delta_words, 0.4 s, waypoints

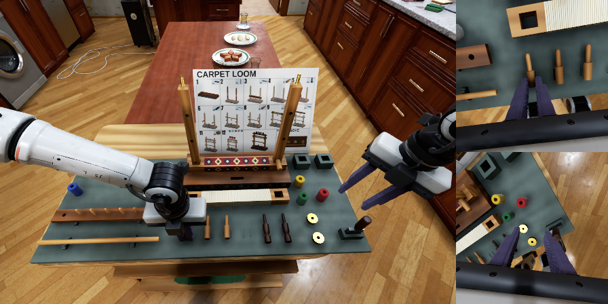R 307 454 258, -18 98 8, 75 19 -64, 50. L -113 582 210, 0 100 0, 100 0 3, 15. Base. Head 0 49. Camera 612, 0 75 66, 100 0 0

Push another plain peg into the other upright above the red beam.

R right 24 down 6 near 35 tipaway 5 ccw 29 tipright 10 L right 0 close 7
